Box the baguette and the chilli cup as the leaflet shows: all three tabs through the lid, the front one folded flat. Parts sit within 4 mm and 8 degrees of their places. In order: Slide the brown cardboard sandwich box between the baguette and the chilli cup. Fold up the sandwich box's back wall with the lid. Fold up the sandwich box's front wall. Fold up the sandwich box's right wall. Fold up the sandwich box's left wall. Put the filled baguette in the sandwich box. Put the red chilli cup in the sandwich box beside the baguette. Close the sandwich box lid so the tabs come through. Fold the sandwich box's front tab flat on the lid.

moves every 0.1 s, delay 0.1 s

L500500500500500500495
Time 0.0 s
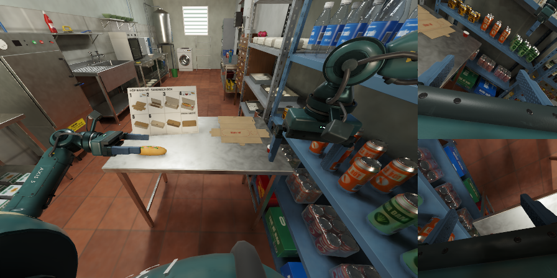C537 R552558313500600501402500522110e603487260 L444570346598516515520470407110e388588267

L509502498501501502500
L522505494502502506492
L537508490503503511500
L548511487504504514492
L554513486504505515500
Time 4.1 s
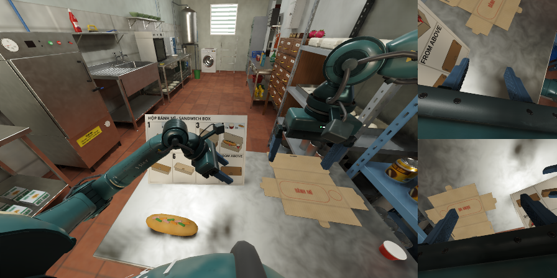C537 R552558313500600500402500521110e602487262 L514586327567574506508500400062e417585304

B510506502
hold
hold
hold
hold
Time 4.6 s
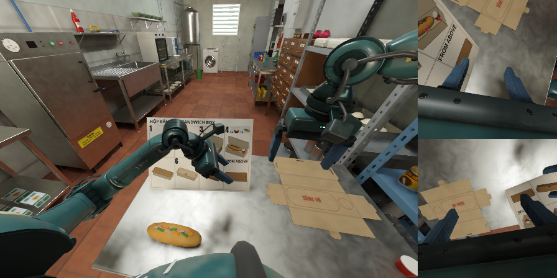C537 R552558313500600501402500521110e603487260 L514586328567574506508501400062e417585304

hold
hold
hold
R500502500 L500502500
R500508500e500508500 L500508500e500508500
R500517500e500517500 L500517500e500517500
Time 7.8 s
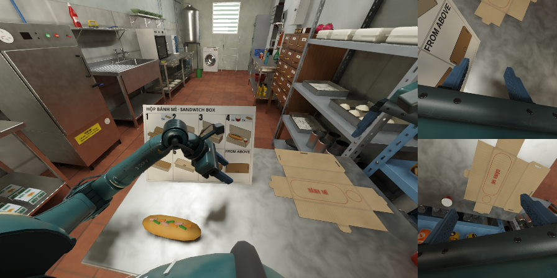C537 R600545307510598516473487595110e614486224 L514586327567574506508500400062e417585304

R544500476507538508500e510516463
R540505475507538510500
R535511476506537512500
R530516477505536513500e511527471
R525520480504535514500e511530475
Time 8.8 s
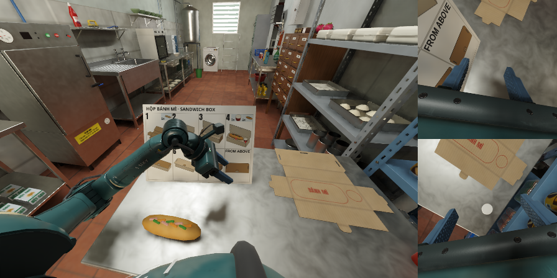C537 R627562289489595529588496547110e625515199 L514586328567574506508500400062e417585304

R491529505497523515500e510533505
R487527509496521514500e509530507
R484524511495518513500e508526511
R482522513495516512500e508524515
R481519514494515511500e507521516
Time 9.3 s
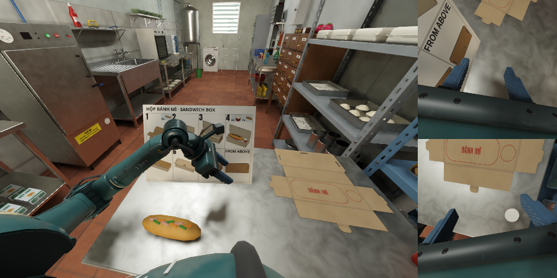C537 R620576293476593528597522512110e630530203 L514586328567574506508500400062e417585304

R480516514494514509500e507515518
R480514513493512507500e506512518
R481511514494511506500e504510519
R483510513494510504500e504508519
R485508511494509503500e503506518
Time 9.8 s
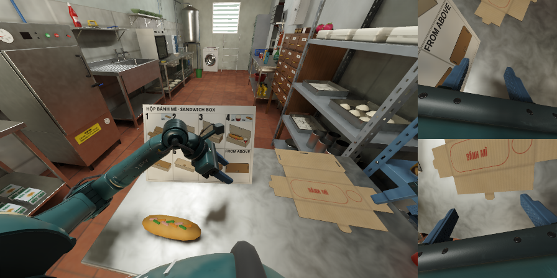C537 R610583301470592523593534488110e632537213 L514586327567574506508501400062e417585304

R486506510494508502500e503505516
R488505509495507501500e502501515 Le499499500
R490503508496506501500e502499513
R492501507497506500500e501497511 Le500500501
R493502505497505500500e501498510
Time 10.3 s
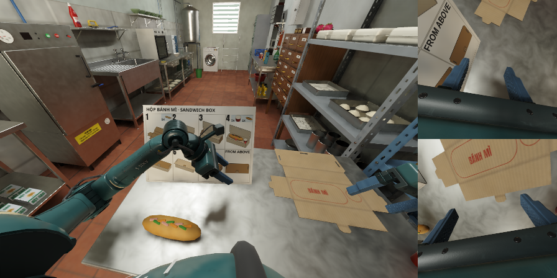C537 R604585305470594519590534474110e633538220 L514587328567574506508501400062e417585303

R495502504498503500500e501499508
R497502502498502500500e501500506
R498501501e501499504
R499500501499501500500
hold
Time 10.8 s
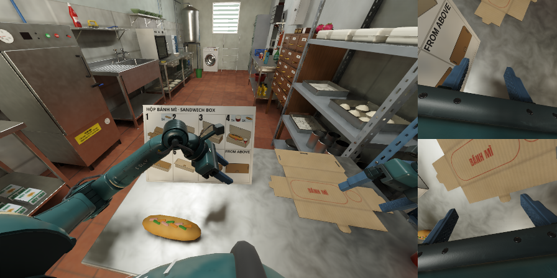C537 R603586306471594517589533469110e633537223 L514587327567574506508501400062e417585303

hold
hold
hold
Le492489507
Le483477512
Le480470513
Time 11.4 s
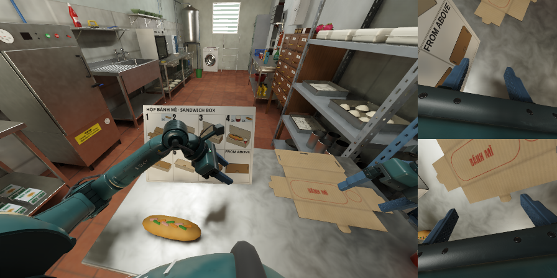C537 R603585306471594517589533469110e633537223 L514586328567574506508501400062e413581306

L500499500e483469511
Le485469510
Le487470509
L500500500e489472508
Le494482505
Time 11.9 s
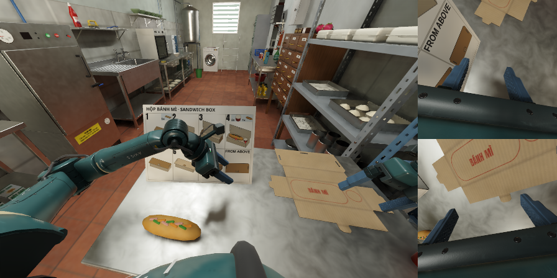C537 R603585306471594517589533469110e633537223 L514586328567574506508501400062e406565311

hold
hold
R500500500500500500484 L512494501
R500500500500500500469 L526489502
L542492502
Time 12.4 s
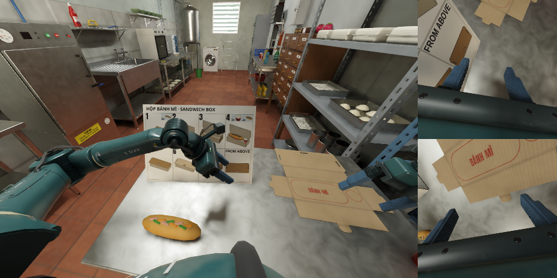C537 R603585306471594517589533469103e633537223 L517585328567574506508501400062e411563314

R500500500500500500464 L553499503
L559505504
R500500500500500500467 L559508504
L559511504500500500500
R500500500500500500469 L559513504
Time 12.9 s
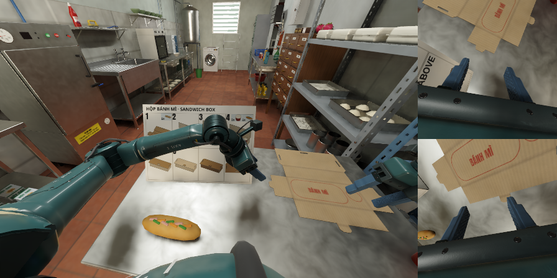C537 R603585306471594517589533469058e633537223 L545586330566575505508500400062e439565321

L558515504
R500500500500500500471 L557517504500500499500
L556521504
R500500500500500500473 L553524504
L540524503
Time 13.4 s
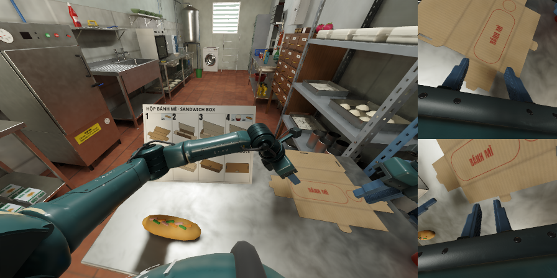C537 R603585306472594517589532469013e633537223 L575595332566575505507500400062e467565317

L525521502
L511514501
L504506501
hold
hold
